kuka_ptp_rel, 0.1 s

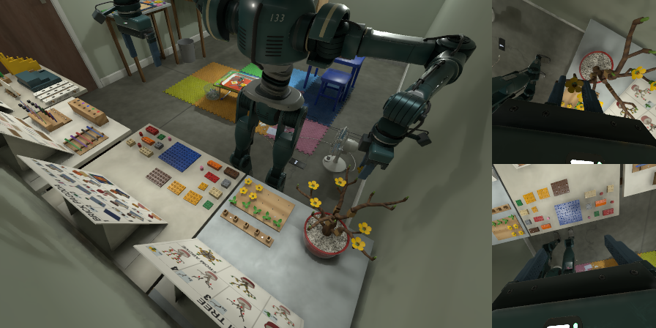R joints -24 138 32 108 -49 77 -143, 408 -266 455, 0 0 -100, 0 -100 0, 110. L joints 71 99 -75 113 91 -86 116, 319 483 291, 0 0 -100, 98 20 0, 31. Torso joints 491. Base. Camera 839 421 779, -54 -36 -76, -56 83 1

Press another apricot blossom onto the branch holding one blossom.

L: GRIP(26.3)
